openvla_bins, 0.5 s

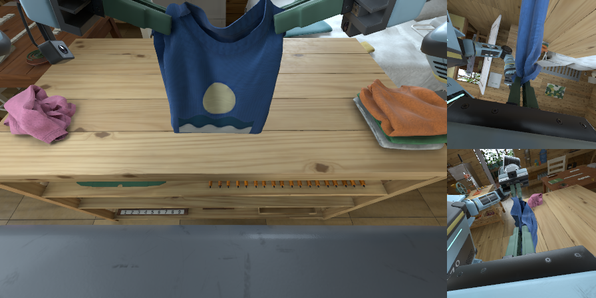R 77 -168 218, -94 18 29, 1 -83 55, 5. L -79 -168 219, 94 18 29, -1 -83 56, 7. Base. Head 0 58. Camera 1266, 0 -53 -85

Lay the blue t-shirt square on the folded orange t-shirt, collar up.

128 128 128 128 128 128 0 128 128 128 128 128 128 14 135 63 128 128 128
